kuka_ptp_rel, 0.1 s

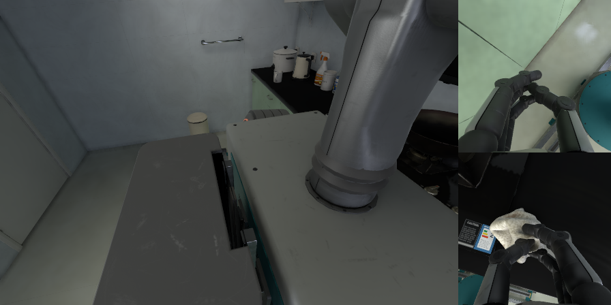R joints 54 44 -44 83 -124 75 -87, 706 -311 884, 49 10 -87, 36 -93 9, 0, tips 0 -8 144, 23 -10 141, 0 10 148, -23 -7 141. L joints -7 25 -20 99 -147 56 -130, 429 161 574, 37 -33 -87, -81 -57 -13, 0, tips 0 -2 140, 23 2 144, 0 -11 149, -23 2 144. Torso joints 655. Base. Camera -84 -117 1422, 12 78 -61, 98 -19 -6

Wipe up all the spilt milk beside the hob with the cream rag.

R: PTP_REL {A1 -0.86, A2 -0.20, A3 -0.32, A4 -0.77, A5 -0.34, A6 -1.42, A7 -0.33}
R: GRIP(0.0)
L: GRIP(0.1)
L: SET_thumb({thumb_x 0.0, thumb_y 4.9, thumb_z 3.6})
L: SET_index({index_x 0.0, index_y -2.3, index_z 1.2})
L: SET_middle({middle_x 0.0, middle_y -3.2, middle_z 1.0})
L: SET_ring({ring_x 0.0, ring_y -2.3, ring_z 1.2})
